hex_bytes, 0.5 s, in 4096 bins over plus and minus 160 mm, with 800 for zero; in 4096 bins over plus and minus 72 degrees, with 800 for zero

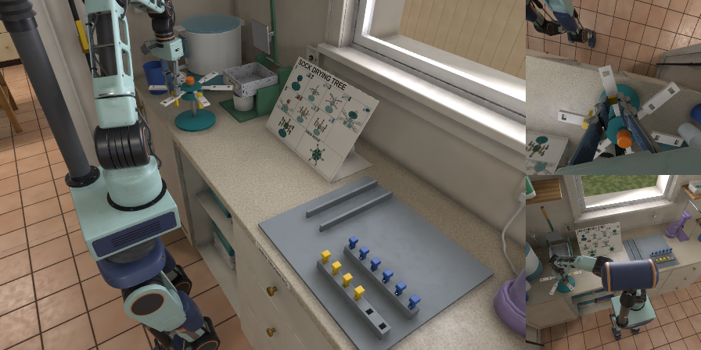R -332 603 1253, 0 100 0, -86 0 51, 19. Base. Camera 793, 0 63 78, 100 0 0

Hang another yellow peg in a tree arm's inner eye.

8037FA85C800800800FFF800800800
